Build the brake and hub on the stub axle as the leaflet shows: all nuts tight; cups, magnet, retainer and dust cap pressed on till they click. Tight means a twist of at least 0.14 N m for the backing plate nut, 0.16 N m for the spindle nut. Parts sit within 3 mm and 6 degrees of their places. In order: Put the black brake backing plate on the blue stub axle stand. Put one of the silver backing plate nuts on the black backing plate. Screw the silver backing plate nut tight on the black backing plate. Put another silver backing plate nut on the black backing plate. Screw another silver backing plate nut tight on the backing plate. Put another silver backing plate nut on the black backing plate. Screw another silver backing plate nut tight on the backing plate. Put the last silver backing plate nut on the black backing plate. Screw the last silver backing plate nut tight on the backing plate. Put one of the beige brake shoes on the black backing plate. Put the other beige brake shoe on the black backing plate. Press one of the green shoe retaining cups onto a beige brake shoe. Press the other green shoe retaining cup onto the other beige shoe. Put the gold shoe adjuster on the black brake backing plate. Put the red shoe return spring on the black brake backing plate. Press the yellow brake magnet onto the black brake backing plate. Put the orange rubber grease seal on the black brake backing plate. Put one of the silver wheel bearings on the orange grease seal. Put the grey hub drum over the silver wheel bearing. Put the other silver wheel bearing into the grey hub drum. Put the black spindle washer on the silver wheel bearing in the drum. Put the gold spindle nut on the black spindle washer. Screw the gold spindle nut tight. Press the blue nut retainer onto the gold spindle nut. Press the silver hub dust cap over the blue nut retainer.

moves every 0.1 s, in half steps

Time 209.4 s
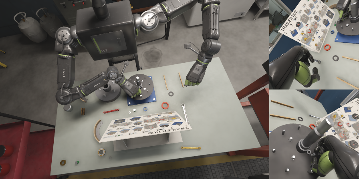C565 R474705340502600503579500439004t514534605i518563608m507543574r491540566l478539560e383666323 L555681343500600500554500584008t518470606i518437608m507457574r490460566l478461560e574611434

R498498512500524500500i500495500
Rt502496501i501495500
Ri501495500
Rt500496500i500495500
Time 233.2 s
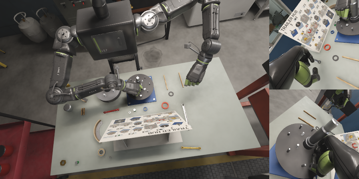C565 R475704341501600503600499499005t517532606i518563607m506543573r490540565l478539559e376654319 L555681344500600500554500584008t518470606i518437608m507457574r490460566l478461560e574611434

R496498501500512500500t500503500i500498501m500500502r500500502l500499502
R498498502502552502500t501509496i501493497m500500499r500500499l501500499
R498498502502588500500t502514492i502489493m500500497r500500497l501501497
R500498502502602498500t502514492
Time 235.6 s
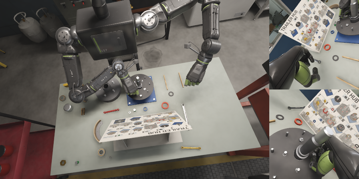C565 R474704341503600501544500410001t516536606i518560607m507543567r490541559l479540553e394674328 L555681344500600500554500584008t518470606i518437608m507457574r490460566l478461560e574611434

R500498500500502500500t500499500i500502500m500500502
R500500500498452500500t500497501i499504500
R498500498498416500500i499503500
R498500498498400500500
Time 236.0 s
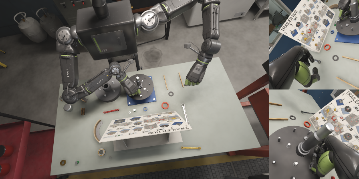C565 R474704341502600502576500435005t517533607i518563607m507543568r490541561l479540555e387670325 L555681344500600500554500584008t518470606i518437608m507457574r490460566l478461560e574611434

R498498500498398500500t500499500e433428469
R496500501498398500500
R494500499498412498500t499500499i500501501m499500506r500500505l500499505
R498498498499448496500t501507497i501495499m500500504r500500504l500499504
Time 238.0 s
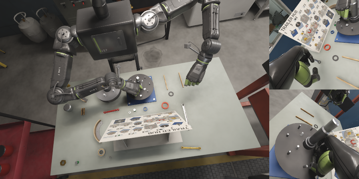C565 R474704341500600502600500495004t517533607i520562607m506544568r490540560l478541555e377655319 L555681344500600500554500584008t518470606i518437608m507457574r490460566l478461560e574611434

hold
Rt499500500
Rt501500500
Rt502501500i499499501m500500506r500500506l501498505
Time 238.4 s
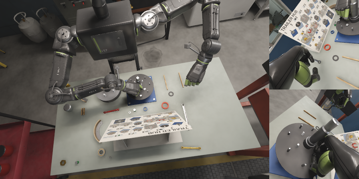C565 R474704341500600502600500498005t516532607i519562607m506543568r490540561l478541555e377653318 L555681344500600500554500584008t518470606i518437608m507457574r490460566l478461560e574611434

R498498502500498500500t502506498i499496499m500500505r500500505l501499504
R498498502500506500500t502513494i501489495m500500501r500501501l500500501e501512504
R498498502502544500500t503519489i503485490m500500497r500500497l500500497e506546517
R498498502502582500500t502515491i502489493l501500497
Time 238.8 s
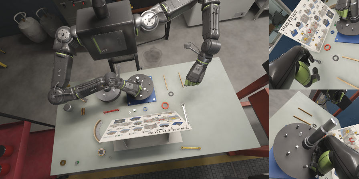C565 R474704341500600503597500478001t517535606i518560606m506543570r491540563l479540556e377657320 L555681344500600500554500584008t518470606i518437608m507457574r490460566l478461560e574611434

R498496502502600500500t502513493i502490495m500500497r500500497l501501498
R500496502502604498500i502490495m500500497r500500497l501501498
R500498500502606498500t502511493m500500497l500500498e589564532
R498498502500596500500t501508496i501494497l500500499
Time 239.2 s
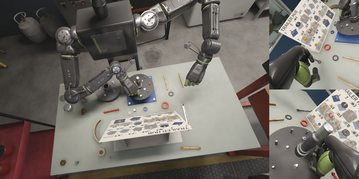C565 R474704341503600502555500417001t517535606i518559607m507543567r491540560l479540554e389672326 L555681344500600500554500584008t518470606i518437608m507457574r490460566l478461560e574611434

R500498502500556500500t500503499i500498499m500500501r500500501l500500501
R500498500498508500500t500499500i500502500m500500502
R500498500498456500500t500497501i499503500
R498498498498418502500e430448467
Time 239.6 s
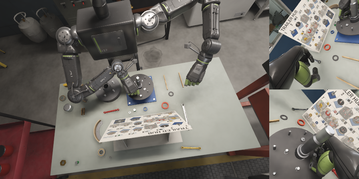C565 R474704342503600502561500421004t517533607i518562607m507543568r491540561l479540555e392674328 L555681344500600500554500584008t518470606i518437608m507457574r490460566l478461560e574611434

R498498498498402502500i500502500
R498498500498396500500t500499500
R498500502498398498500
R496500499498410498500t499500499i500499501m500500506r499500505l500499505
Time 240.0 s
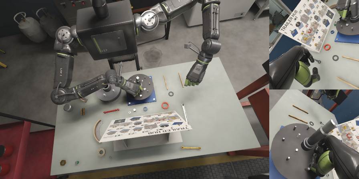C565 R474704342500600502598501482006t517532607i518563607m507543569r491540561l479540555e378660321 L555681344500600500554500584008t518470606i518437608m507457574r490460566l478461560e574611434

R498498498499444496500t500507497i500496499m500500505r499500504l500499504
R498498500500486498500t502514493i502490495m500500501r500501501l500500501e497482494
R498498502502536500500t502520489i503485491m500500497r500500497l501500497
R500496502502578500500t502516491i502488493r500500497
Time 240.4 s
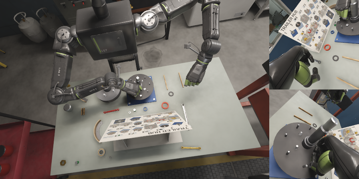C565 R474704341500600503598501479001t518536606i520560606m507543571r490540563l479539557e377656320 L555681344500600500554500584008t518470606i518437608m507457574r490460566l478461560e574611434

R499496504502598498500t501515492i501489494m500500497r500500497l501500498
R500496502502604498500m500500497r500500497l500500498
R500498500502604498500t501513492i502489494m500500497l500500498e585564529
R500498500500596500500t502509495i502492496
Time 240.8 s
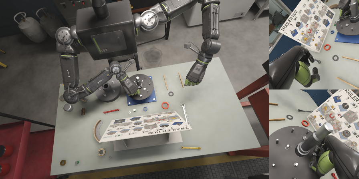C565 R474704342503600502557500418001t517536607i518560607m507543567r490540559l479539554e388671326 L555681344500600500554500584008t518470606i518437608m507457574r490460566l478461560e574611434

R500498500500560500500t500503499i500497499m500500501r500500501l500500501
R500498500498514500500t500499500i500501500m500500502
R500498498498462500500t500497500i499504500
R498498498498422502500t500497501e433450469
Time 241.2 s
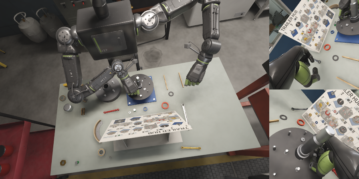C565 R475704341503600502560500420004t517534607i518562607m507543569r490540561l479540555e392674327 L555681344500600500554500584008t518470606i518437608m507457574r490460566l478461560e574611434

R498498500498404502500t500499500i500502500
R498500500498398500500
R498500500498398498500
R494500499498406498500t499500499i500496501m500500505r500500505l500500504
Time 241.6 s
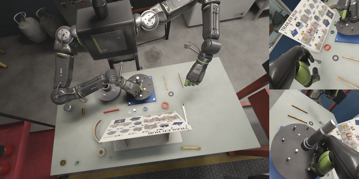C565 R474704342500600502598501481005t518533607i518563607m507543569r490540561l479540555e379660321 L555681344500600500554500584008t518470606i518437608m507457574r490460566l478461560e574611434

R496498498501440496500t500505497i500497499
R500498498500482498500t501512494i501491496m500501501r500501501l500500501
R498498502502534500500t502518491i503487492m500500497r500500497l501500497
R499498504502578500500t501515493i502490494l501501497
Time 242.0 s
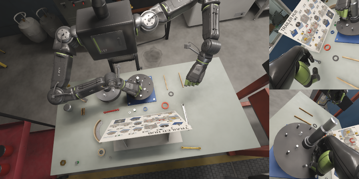C565 R474704341500600503598501480001t518536606i519560607m507543571r490540563l479539556e377656320 L555681343500600500554500584008t518470606i518437608m507457574r490460566l478461560e574611434

R500498502502600498500t501514493m500500497r500500497l501501498
R500498502502606498500t501513493i501490494m500500497r500500497l500501498
R500498500502606500500t502512493m500500497l500500498
R500498500500598500500t501508495i501493496r500500498
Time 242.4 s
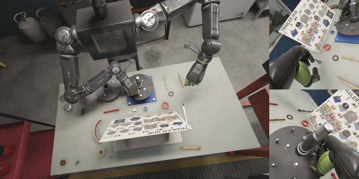C565 R474704342502600503557501418000t518536606i518560607m507543567r491540559l479540554e388672326 L555681344500600500554500584008t518470606i518437608m507457574r490460566l478461560e574611434

R500498500498562500500t500503499i500498499m500500501r500500501l500500501
R500498500498514500500t500499500i500501500m500500502
R500498498498462500500t500497501i499503500e469472478
R500500498498422500500
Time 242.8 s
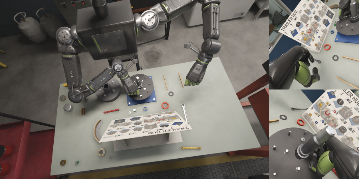C565 R475704342503600501560499420003t517534607i518562607m507543569r491540561l479540555e392674328 L555681344500600500554500584008t518470606i518437608m507457574r490460566l478461560e574611434

R498500498498402500500i500502500
R496498499498398500500
R496498499498398500500t500500499
R496500499498408500500t497499499
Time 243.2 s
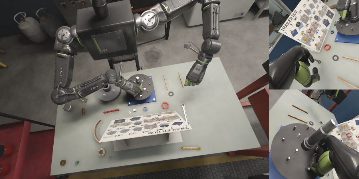C565 R474705342499600502598501481005t518533607i518563607m507543569r491540561l479541555e378661321 L555681344500600500554500584008t518470606i518437608m507457574r490460566l478461560e574611434

R498496498501444496500
R498496498501478496500
hold
hold
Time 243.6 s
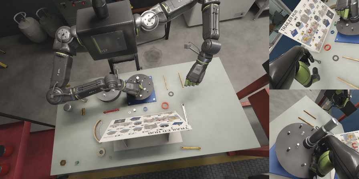C565 R474704341501600503600500498005t517533606i518563607m507543569r491540561l479541555e376655319 L555681344500600500554500584008t518470606i518437608m507457574r490460566l478461560e574611434

R498498504500498500500t501502500i500496501m499500506r499500505l500499505
R498498502500504500500t501505498i500496499m500500505l500499504
R498500502502538500500t501502500i500497501m500501504l500499504
R498498502502576500500t501505498i501496498m500501500r500501500l501500500e520548517
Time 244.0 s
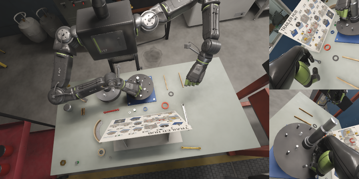C565 R474704341500600503598500480002t517535606i518560607m507543574r490540565l478539559e376657320 L555681344500600500554500584008t518470606i518437608m507457574r490460566l478461560e574611434

R500496502502596500500t502510495i502491495m500500497r500500497l501500497
R500496502502602500500t502511494i502490494l501500497
R499498504502604500500m500500497r500500497l501500497
R499498504500600500500t501509495i501493496m500500498e595558532
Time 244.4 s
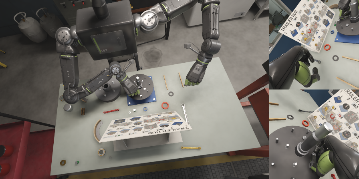C565 R474704341502600503559501419001t518535606i518559607m507543570r490540562l479539556e388671326 L555681344500600500554500584008t518470606i518437608m507457574r490460566l478461560e574611434

R500498502498566500500t500503499i501497499m499500500r500501500l500501500
R502498502498518500500t500499500i500501500m500500502r500500502l500500501
R502498500498466500500t500497501i500503500
R500500500498424500500t501497501
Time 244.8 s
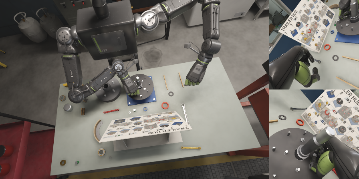C565 R475704341503600501558500419004t517533607i518561607m506543572r490540563l479540557e393674328 L555681344500600500554500584008t518470606i518437608m507457574r490460566l478461560e574611434

R496500499498404502500e418440467
R496498499498398500500t500499500i500501500
R498498502498398500500
R496500501498404500500t498499500i500497501m500500503r500500503l500500503
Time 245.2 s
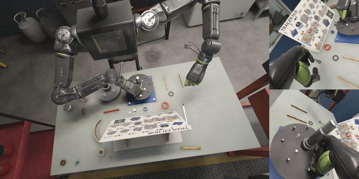C565 R475704342499600502598501480005t518532607i518562607m507544572r490540564l479539557e379660321 L555681344500600500554500584008t518470606i518437608m507457574r490460566l478461560e574611434

R496498498501436496500t499504498i500497499m500500502r500500502l500500502
R498498498501476496500t500512495i501491496m500500499r500501499l500500499
R498498502502528498500t501518491i502487492m500500497r500500497
R498498504502572500500t501514493i502489494m500500497r500500497
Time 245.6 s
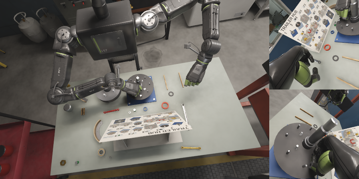C565 R474704341500600503598500482001t518535606i518559607m507543571r490540563l478539557e377656320 L555681344500600500554500584008t518470606i518437608m507457574r490460566l478461560e574611434

R498498502502596500500t502511494i502491495m500500497r500500497l501501498e540564521
R500498502502604498500i502492496m500500497r500500497l501501498
R500498502502604498500t501509495i501493496m500500497r500500497l501501498
R500498502502602500500t501507496i501495497l500500498e594558534
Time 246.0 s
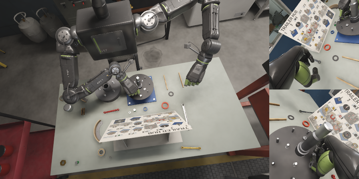C565 R474704341503600503560500420001t518535606i518559607m507544568r490540560l479541554e388671325 L555681344500600500554500584008t518470606i518437608m507457574r490460566l478461560e574611434

R500498502500568500500t500503499i500498499m500500501r500501500l500499500
R500498502498524500500t500499500i500501500r500500502l500500501
R498500500498472502500t501497501i500503500
R498500498498428502500t501496501i500503500r500500501
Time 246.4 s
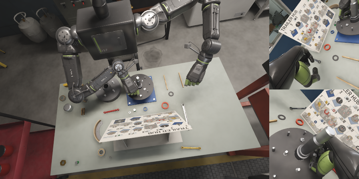C565 R474704341502600502557500418004t518533607i518561607m507544569r490540561l479540555e393674328 L555681344500600500554500584008t518470606i518437608m507457574r490460566l478461560e574611434

R498500500498404500500e420440465
R498498502498398500500t500499499
R498498502498398500500m500500501l500500501
R496500499498402498500i499497501m500500505r500500505l500499505
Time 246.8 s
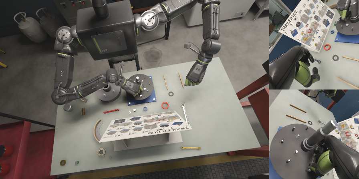C565 R475705342499600502597501478005t519532606i518562607m507543570r490541561l478540556e379660320 L555681344500600500554500584008t518470606i518437608m507457574r490460566l478461560e574611434

R494498497501432496500t498502499i500497499r500500504l500499504
R496496498501472496500t500511496i501491496m500500501r500500501l501499501
R498498502500524500500t502519491i503486491m500500497r500500497l501500497e503528510
R498498502502572500500t501515493i502488494
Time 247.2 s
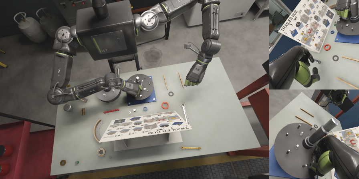C565 R474704341500600503599501483001t518535606i519559607m507543571r490540563l479539557e377656319 L555681344500600500554500584008t518470606i518437608m507457574r490460566l478461560e574611434

R498498502502598498500t501512494i502490495m500500497r500500497l501500497
R500498502502606498500t501511494m500500497r500500497
R500500500502606500500t501509495i502491495m500500497l500500498e585566529
R500500500502602500500t501507496i501493496r500500498
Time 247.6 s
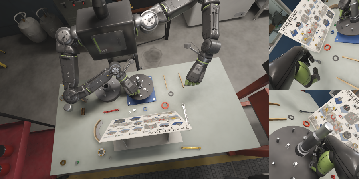C565 R474704341502600502560500420001t517535606i519559607m507543567r491540560l479539554e388671326 L555681344500600500554500584008t518470606i518437608m507457574r490460566l478461560e574611434

R500500502500570500500t500503499i500497499m500500501r499500500
R500498502498524500500t499500500i500501500r500500501l500500501
R498500500498472500500t500498500i500503500
R498500498498428500500t501497500i500504500e435454470
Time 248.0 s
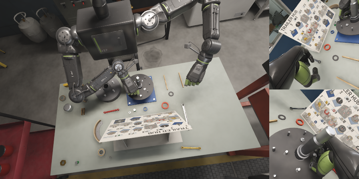C565 R474704342503600501557500418003t517534606i518561607m507543569r491540560l479539555e393675328 L555681344500600500554500584008t518470606i518437608m507457574r490460566l478461560e574611434

R498500498498406500500
R498498500498398500500
R498498502498398500500l501500500
R494500499498402500500t497498501
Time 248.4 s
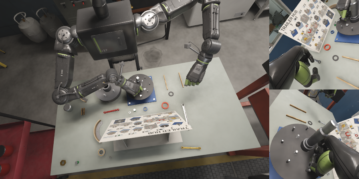C565 R475705342499600502597501478005t519533606i518563607m507543569r491540561l479539555e379661321 L555681344500600500554500584008t518470606i518437608m507457574r490460566l478461560e574611434

R494498497499434496500t496497501
R498496498501472496500t498499500
Rt500499500m500500503r500500502l500500502
Rm500500504
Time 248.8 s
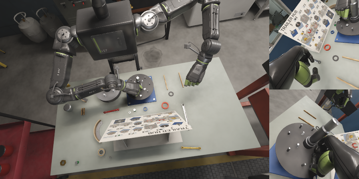C565 R474704341500600503600500499007t517531606i518563607m507543570r491540562l479539556e376655319 L555681344500600500554500584008t518470606i518437608m507457574r490460566l478461560e574611434

Ri499500500m500500504l500499502
Rr499500502l500500502
Rt501501500i500499500m499500502r499500504l500500503
R498498502500498500500t501509496i501492497m499500500r499500501l500500501
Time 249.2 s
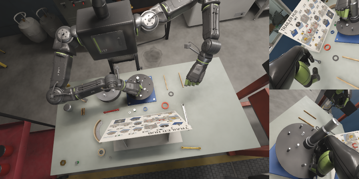C565 R474704341500600503600500499006t517531606i518563607m506543574r490540565l479539559e376655319 L555681344500600500554500584008t518470606i518437608m507457574r490460566l478461560e574611434

R498498502500512500500t500503499i500499499m500500501r500500502l500500501
R498498502502550500500t501509496i501492496m500500499r500501499l500500499
R498498502502584500500m500500497r500501498l500500498
R498498502502598500500t501507497i501494498r500500497e550562523
